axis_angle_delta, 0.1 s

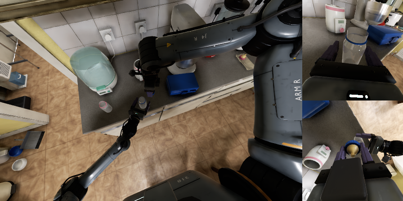R 474 -106 188, 0 0 -100, -91 42 0, 46. L 480 -53 54, 76 -63 -14, -63 -77 0, 80. Base. Camera 214 -19 705, 36 -13 -92, -33 -94 0

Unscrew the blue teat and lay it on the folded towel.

right position: 0.1 -2.9 -0.1; rotation: 0.00 -0.01 -1.00 25.1; gripper: 3.6
left position: -2.6 2.0 0.4; gripper: 8.1
base: 0.0 0.0 0.0
